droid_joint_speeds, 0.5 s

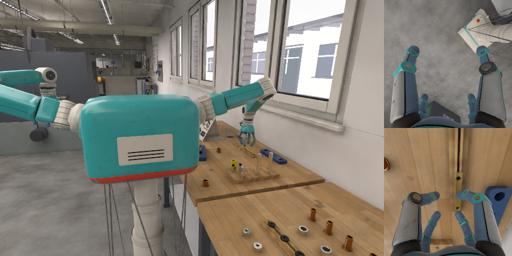R joints 89 108 -122 91 -70 58 -53, 302 -651 73, -1 0 -100, -74 -68 0, 47, tips 0 -30 123, 30 0 123, 0 30 123, -30 0 123. L joints 67 109 -46 129 -63 94 -48, 290 401 278, 0 0 -100, 0 -100 0, 126, tips 0 73 123, 73 0 123, 0 -73 123, -73 0 123. Torso joints 501. Base. Camera -878 50 529, 93 -27 -26, -28 -96 1

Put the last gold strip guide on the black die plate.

[-0.08, -0.03, -0.01, -0.20, 0.15, -0.02, -0.26, 0.63, 0.000, 0.000, 0.000, 0.000, 0.000, 0.000, 0.000, 0.000, 0.000, 0.000, 0.000, 0.000, 0.00, 0.00, 0.00, 0.00, 0.00, 0.00, 0.00, 0.00, 0.000, 0.000, 0.000, 0.000, 0.000, 0.000, 0.000, 0.000, 0.000, 0.000, 0.000, 0.000, 0.000, 0.000, 0.000, 0.000]
